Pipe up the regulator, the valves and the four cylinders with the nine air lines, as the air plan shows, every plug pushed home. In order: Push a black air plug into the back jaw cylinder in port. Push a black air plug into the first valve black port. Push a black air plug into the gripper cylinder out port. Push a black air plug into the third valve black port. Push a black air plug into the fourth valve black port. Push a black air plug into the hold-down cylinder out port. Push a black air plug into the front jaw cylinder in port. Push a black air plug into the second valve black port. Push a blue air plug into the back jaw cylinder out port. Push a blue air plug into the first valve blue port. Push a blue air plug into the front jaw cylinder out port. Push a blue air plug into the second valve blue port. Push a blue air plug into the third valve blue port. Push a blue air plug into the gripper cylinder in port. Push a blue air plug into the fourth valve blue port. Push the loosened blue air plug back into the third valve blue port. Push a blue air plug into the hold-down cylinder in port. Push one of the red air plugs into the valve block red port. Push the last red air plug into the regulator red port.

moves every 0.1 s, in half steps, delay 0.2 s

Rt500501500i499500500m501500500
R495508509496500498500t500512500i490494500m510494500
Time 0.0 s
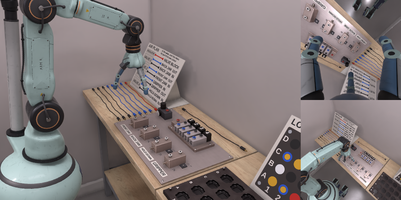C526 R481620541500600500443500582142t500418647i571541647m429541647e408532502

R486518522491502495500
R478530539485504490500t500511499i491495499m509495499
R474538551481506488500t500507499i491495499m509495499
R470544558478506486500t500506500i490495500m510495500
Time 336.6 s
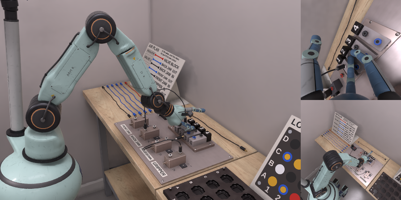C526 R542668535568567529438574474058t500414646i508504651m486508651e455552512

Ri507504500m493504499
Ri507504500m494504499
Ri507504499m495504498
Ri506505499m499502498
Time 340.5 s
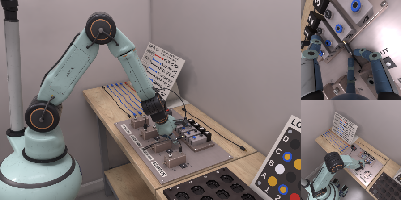C526 R524681530539586533435551444064t500414646i514508646m484508646e456552508

Ri503504502m502502502
Ri503505502m501504502
Ri504506503m500506503
Ri504507503m498507502
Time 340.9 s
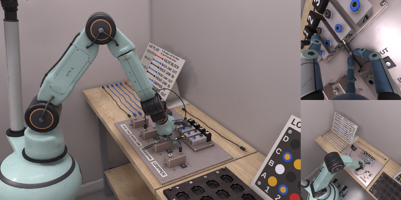C526 R523681530539586533435551444062t500414646i515508646m487507647e456552508

hold
hold
Ri501500500m497501499
Ri501500500m496502499
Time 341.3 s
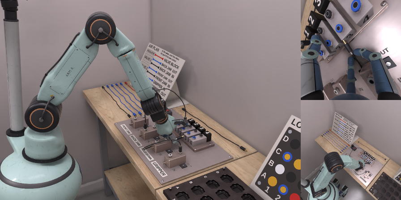C526 R524681530539586533435551444063t500414646i515509647m487508647e456552508

Rm495502499
Ri493496500m507496500
Ri493497500m508497501
Ri492498500
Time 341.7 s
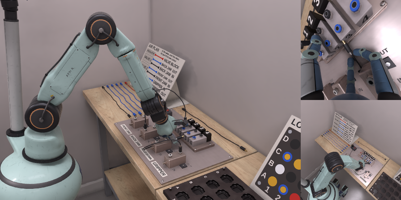C526 R524681530539586533435551444060t500414646i512506646m487506646e456552508

Ri492499500m504499500
R500500500i491500500
Ri491500499
hold
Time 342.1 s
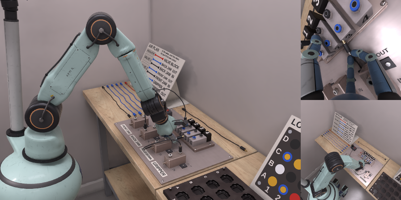C526 R524681530539586533435551444054t500414646i507503648m489504647e456552508

hold
hold
hold
R500498500502500498500
R500496498502502498500
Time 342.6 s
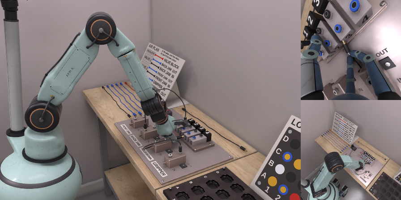C526 R524681530539586533435551444054t500414646i506503648m489504647e456552508

R500492496504502496500i503501499
R500488496505504493500i507502500
R500488496505504493500i508502500
R498488496505504493500i504501499
